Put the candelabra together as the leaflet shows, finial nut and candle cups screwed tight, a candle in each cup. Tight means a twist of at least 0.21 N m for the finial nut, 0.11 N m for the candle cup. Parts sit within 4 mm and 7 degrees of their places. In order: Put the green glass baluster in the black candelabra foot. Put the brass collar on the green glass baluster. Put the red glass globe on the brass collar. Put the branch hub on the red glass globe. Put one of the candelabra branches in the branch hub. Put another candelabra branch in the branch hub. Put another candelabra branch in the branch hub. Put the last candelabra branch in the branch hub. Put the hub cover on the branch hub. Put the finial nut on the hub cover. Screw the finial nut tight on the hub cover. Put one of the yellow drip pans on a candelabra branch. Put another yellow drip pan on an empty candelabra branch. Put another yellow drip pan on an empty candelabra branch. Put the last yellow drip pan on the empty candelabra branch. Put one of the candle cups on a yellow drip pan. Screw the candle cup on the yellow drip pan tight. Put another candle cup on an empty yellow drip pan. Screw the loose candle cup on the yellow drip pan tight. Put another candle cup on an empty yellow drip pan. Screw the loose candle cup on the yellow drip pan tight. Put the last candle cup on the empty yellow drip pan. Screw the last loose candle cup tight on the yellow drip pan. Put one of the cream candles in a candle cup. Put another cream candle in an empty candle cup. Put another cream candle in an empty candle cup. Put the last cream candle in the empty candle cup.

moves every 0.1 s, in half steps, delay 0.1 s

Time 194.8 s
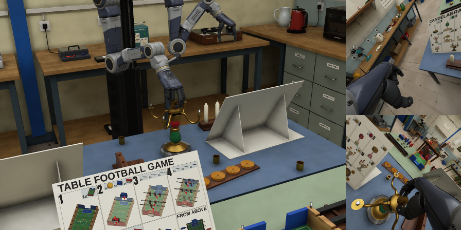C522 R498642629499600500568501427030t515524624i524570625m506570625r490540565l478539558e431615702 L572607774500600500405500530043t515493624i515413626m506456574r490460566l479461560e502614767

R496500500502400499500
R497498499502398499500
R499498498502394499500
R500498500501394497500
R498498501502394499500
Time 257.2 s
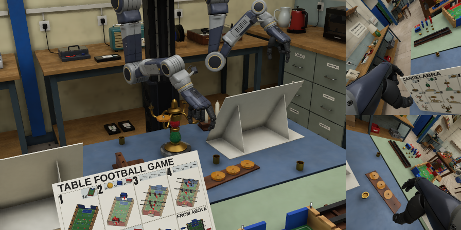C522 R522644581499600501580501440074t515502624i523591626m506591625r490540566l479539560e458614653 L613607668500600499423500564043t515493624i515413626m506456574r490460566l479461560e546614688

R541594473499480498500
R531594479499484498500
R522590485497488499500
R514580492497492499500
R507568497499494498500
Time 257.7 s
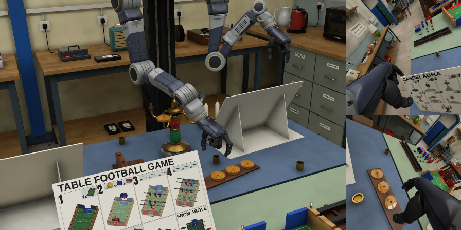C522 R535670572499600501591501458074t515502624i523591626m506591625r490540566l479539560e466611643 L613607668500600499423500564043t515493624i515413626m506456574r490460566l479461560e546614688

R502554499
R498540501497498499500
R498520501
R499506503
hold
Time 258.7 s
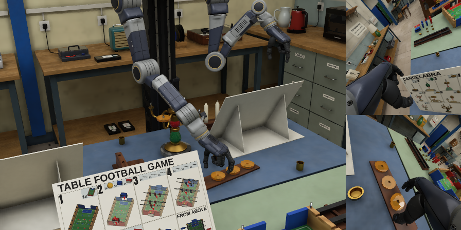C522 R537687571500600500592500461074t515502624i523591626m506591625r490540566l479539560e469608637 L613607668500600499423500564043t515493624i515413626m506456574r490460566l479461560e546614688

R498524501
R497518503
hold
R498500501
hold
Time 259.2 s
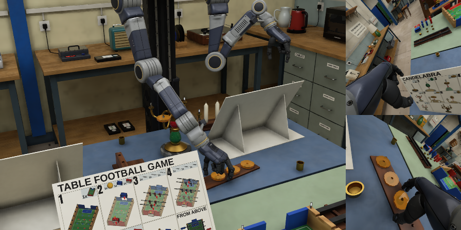C522 R537693571501600500592499461074t515502624i523591626m506591625r490540566l479539560e472606634 L613607668500600499423500564043t515493624i515413626m506456574r490460566l479461560e546614688

hold
R501498502t500508500i500493500m500492500
Rt500512500i500489500m500488500
Rt500512500i500489500m500488500
Rt500511500i500489500m500489500
Rt500504500i500495500m500499500
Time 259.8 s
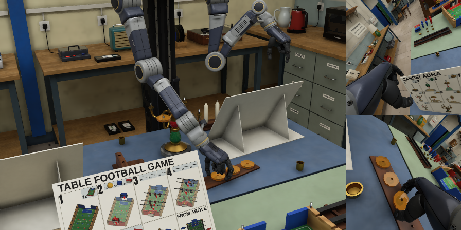C522 R537693571501600500592499461053t515513624i523581626m506580626r490540566l479539560e472606634 L613607668500600499423500564043t515493624i515413626m506456574r490460566l479461560e546614688

Rt500502499i500499499m500498499
Rt501512498i499496499m500495498r500500497l500500498
Rt501520497i499492499m500490497
Rt501521497i499490499m500490498r500500497l501500497
Rt501522496i499488498m500488497r500500497
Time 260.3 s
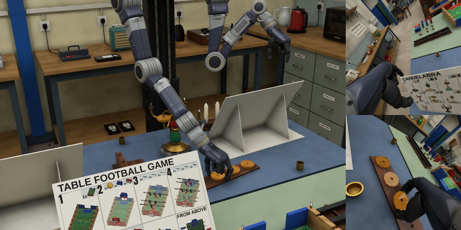C522 R537693571501600500592499461050t515514624i524579625m506579625r490540565l479539559e472606634 L613607668500600499423500564043t515493624i515413626m506456574r490460566l479461560e546614688

Rm500487497r500500497l501500498
R498492501r500500497l500500498
R498470501r500500497l500500498
R499446503
R498422507t501523496i499489499r500501497l500501498
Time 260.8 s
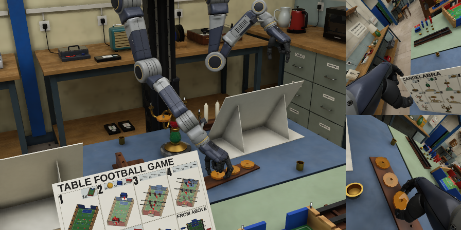C522 R537692571501600500592499461048t515514624i524578625m506578625r490540561l479540555e471607635 L613607668500600499423500564043t515493624i515413626m506456574r490460566l479461560e546614688

R496404512500498500500
R494396524500494500500
R490396534502494499500t502523496r499501499l500501498
R484402547502492499500
R481406557501490502500
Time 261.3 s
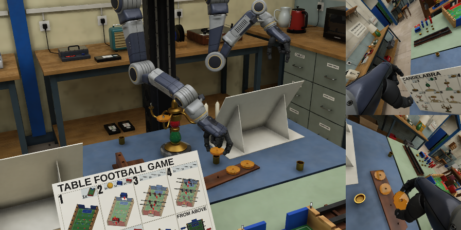C522 R537668574501600499593498464048t515514624i524578625m506578625r490541557l479541553e464612644 L613607668500600499423500564043t515493624i515413626m506456574r490460566l479461560e546614688

R480414564501490502500m500489497r500501499
R478420571503490501500
R477426580503488501500
R477432584503488501500
R475442585503488501500
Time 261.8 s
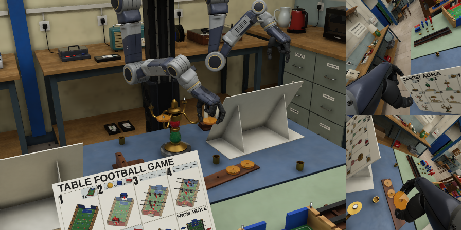C522 R531644591501600499596499471048t515514624i524578626m506578625r490542556l478541551e457615654 L613607668500600499423500564043t515493624i515413626m506456574r490460566l479461560e546614688

R474452583501488502500
R477464573501488502500
R482478563502488499500
R485494551502490499500
R489504539501492502500
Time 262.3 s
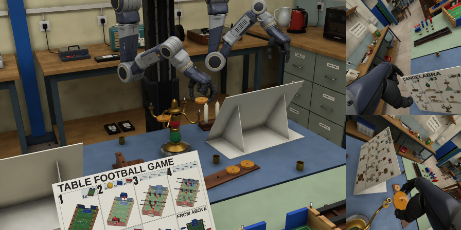C522 R524631613501600499598499483048t515514624i524578626m506578625r490542556l478541551e450615663 L613607668500600499423500564043t515493624i515413626m506456574r490460566l479461560e546614688

R493504522
R497502508502498499500
hold
hold
R497518497
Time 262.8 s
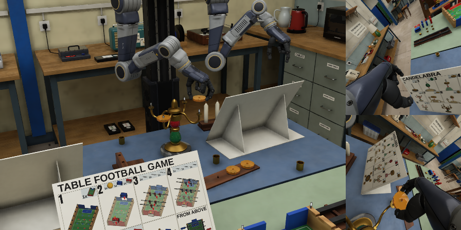C522 R523632618500600500599500486048t515514624i524578626m506578625r490542556l478541551e448615666 L613607668500600499423500564043t515493624i515413626m506456574r490460566l479461560e546614688

R496536495
R497538497
R497530499
R498516501
hold
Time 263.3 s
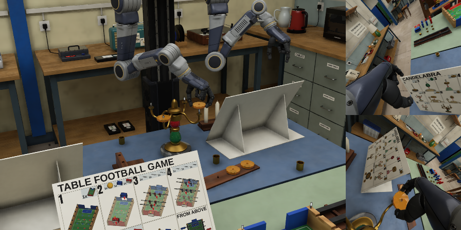C522 R523639617500600501599500486048t515514624i524578626m506578625r490542556l478541551e446615669 L613607668500600499423500564043t515493624i515413626m506456574r490460566l479461560e546614688

hold
R498500501
R498504501
R496508501
R497510503
R499510503
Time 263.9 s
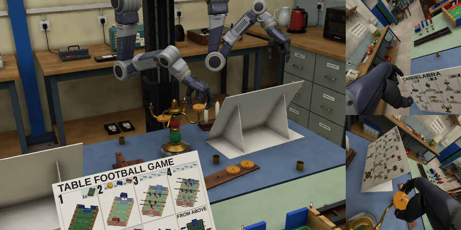C522 R523641617500600500599500486048t515514624i524578626m506578625r490542556l478541551e445615669 L613607668500600499423500564043t515493624i515413626m506456574r490460566l479461560e546614688

R499510503
R498510501
R498510501
R498510501
R499510503
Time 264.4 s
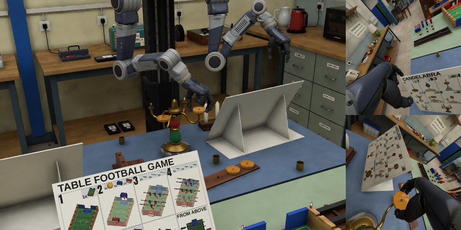C522 R523644617500600500599500486048t515514624i524578626m506578625r490542556l478541551e445615670 L613607668500600499423500564043t515493624i515413626m506456574r490460566l479461560e546614688

R499510503
hold
hold
Rt502521496i498490498m500490498r500501500
Rt501509499i499495499m500495499
Rt500499500i500501500m500501500r500499500
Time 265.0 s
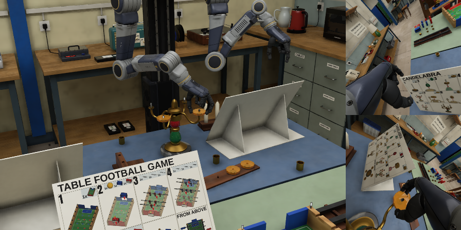C522 R523646617500600500599500486048t515514624i524578625m506578625r490542556l478541551e444615670 L613607668500600499423500564043t515493624i515413626m506456574r490460566l479461560e546614688

Rt500498500i500502500m500502500r500499500
Rt500497500i500503500m500503500
Rt500497500i500504500m500504500
Rt500492500i500509500m500509500r500499502l500499502
Rt500492500i500510500m500510500r500499506l500498505
Ri500507500l500499504
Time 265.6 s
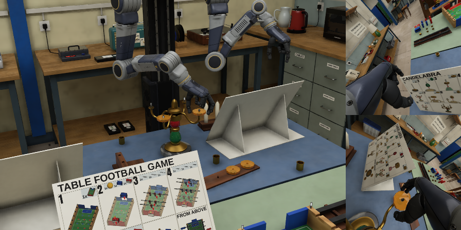C522 R523646617500600500599500486064t515507624i524586625m506586625r490541558l478541552e444615671 L613607668500600499423500564043t515493624i515413626m506456574r490460566l479461560e546614688

hold
Rr500500502l501500502
R498482501r500500502
R498460501r500500502l500500502
R485452482498502501500r500500502l500500502
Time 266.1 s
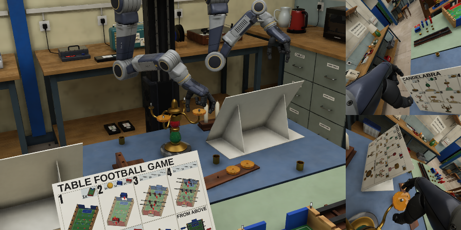C522 R523643617500600500599500486073t515503624i524591625m506591625r490541563l479540557e445615670 L613607668500600499423500564043t515493624i515413626m506456574r490460566l479461560e546614688

R466456457m501500500r500500502
R460466432500506500500
R467474414500508500500l500500501
R484486405500510500500
R506500405500512500500
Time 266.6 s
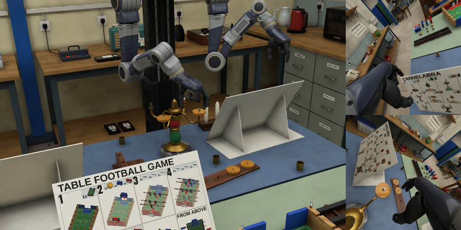C522 R516634603500600500598500482073t515503624i524591625m507591625r490541566l478540559e451615663 L613607668500600499423500564043t515493624i515413626m506456574r490460566l479461560e546614688

R529518414500514500500r500499500
R546534424500514500500
R557550443498512501500e534490465
R564562460498510501500
R564572477497510499500
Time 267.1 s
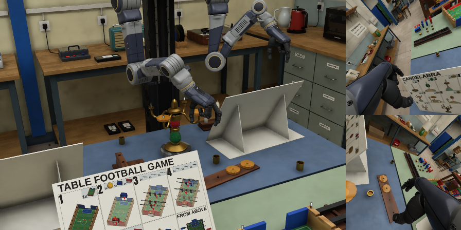C522 R527643580500600501595501470073t515503624i524591625m507591625r490540566l478540559e461613648 L613607668500600499423500564043t515493624i515413626m506456574r490460566l479461560e546614688

R562578489497510499500
R558584499497508499500
R554586507497506499500
R549582511497504499500
R543578516
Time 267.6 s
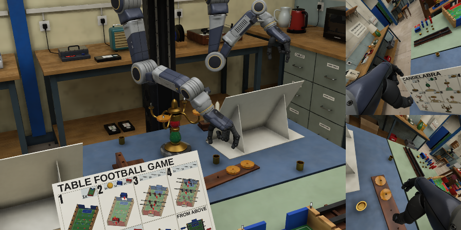C522 R543665577499600501593501463073t515503624i524591625m507591625r490540566l478540559e468611643 L613607668500600499423500564043t515493624i515413626m506456574r490460566l479461560e546614688

R536568516497502499500
R529558519497502499500
R522546517
R516534513499502498500
R507520508
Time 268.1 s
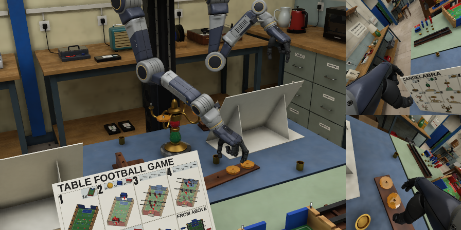C522 R552681581500600500592500462073t515503624i524591625m507591625r490540566l478540559e473608641 L613607668500600499423500564043t515493624i515413626m506456574r490460566l479461560e546614688

hold
hold
R500514500
R501532497499500498500
R503534497
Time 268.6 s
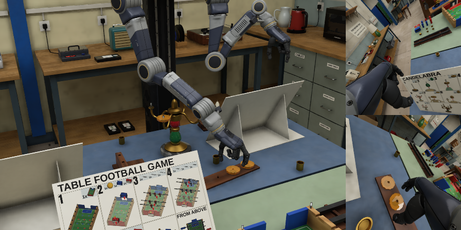C522 R553686581500600500592500461073t515503624i524591625m507591625r490540566l478540559e475607640 L613607668500600499423500564043t515493624i515413626m506456574r490460566l479461560e546614688

R501532497499500498500
R500526500
R498518501
R497508503
hold
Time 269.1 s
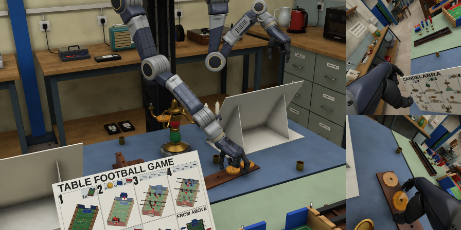C522 R553693580501600500592499461073t515503624i524591625m507591625r490540566l478540559e479604635 L614607668500600499423500564043t515493624i515413626m506456574r490460566l479461560e546614688

R497500503
hold
hold
Rt500505500i500496500m500496500
Rt500513500i500488500m500488500
Ri500488500m500488500
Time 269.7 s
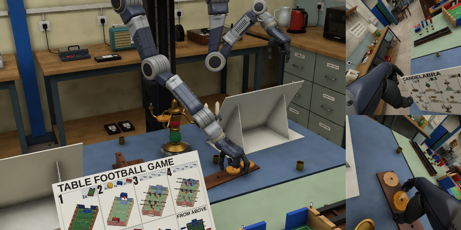C522 R553693580501600500592499461068t515505624i524588625m507589625r490540566l478540559e479604635 L613607668500600499423500564043t515493624i515413626m506456574r490460566l479461560e546614688

Rt500512500i500488500m500488500
Rt500501500i500499500m500499500
Rt500509499i499497499m500498499r500501499l501500499
Rt501518497i499494499m499494498r500500497l501500497
Rt501522497i499491499m499491498
Rt501520497r500500497
Rt501522496i499487498m500488497r500500497l500500498
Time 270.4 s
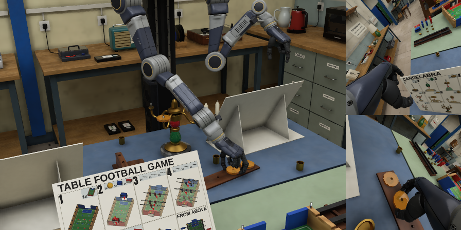C522 R553693580501600500592499461049t515515624i524579625m506579625r490540563l479540557e479604635 L613607668500600499423500564043t515493624i515413626m506456574r490460566l479461560e546614688

Rl500500498
R498496501r500500497l500501498
R498492501
R499472503r500501497l500501498
R497446503
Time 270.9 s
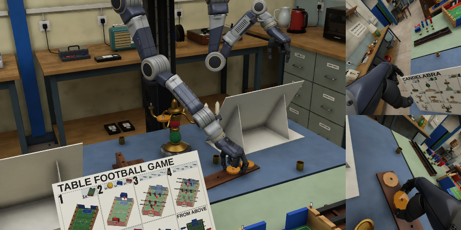C522 R553693580501600500592499461048t515515624i524579625m506579625r490540559l479540554e479604635 L614607668500600499423500564043t515493624i515413626m506456574r490460566l479461560e546614688

R484424508
R469410514500498500500r499501499l500501498
R454406520500496500500
R445408524500494500500
R441412530500492500500t502522496m500489498r500501499
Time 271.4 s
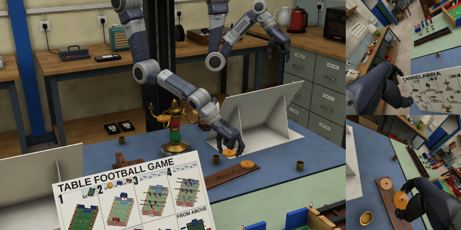C522 R548672583501600499593498462048t515515624i524579625m506579625r490541557l478542551e468611645 L613607668500600499423500564043t515493624i515413626m506456574r490460566l479461560e546614688

R440414532501492502500
R437418535503492501500
R434422539503490501500
R431426544501488502500
R430430547500488500500
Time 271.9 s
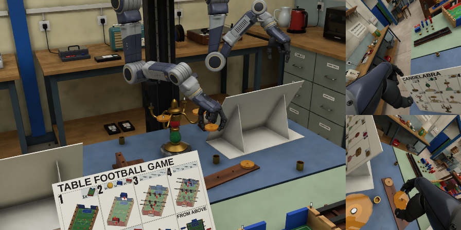C522 R531649592501600499595499469048t515515624i524579625m506579625r490542556l478542551e457615656 L613607668500600499423500564043t515493624i515413626m506456574r490460566l479461560e546614688

R427438550502488499500
R424444553503486501500
R422450558501484502500
R421454563501484502500
R420462565503484501500
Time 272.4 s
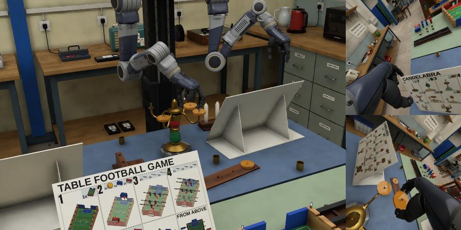C522 R511633606501600499598499481048t515515624i524579625m506579625r490542556l478542551e448615667 L613607668500600499423500564043t515493624i515413626m506456574r490460566l479461560e546614688

R417470569503482501500
R416478571501482502500
R418488571501482502500
R421498567502480499500e472474571
R428508564502480499500e474468572
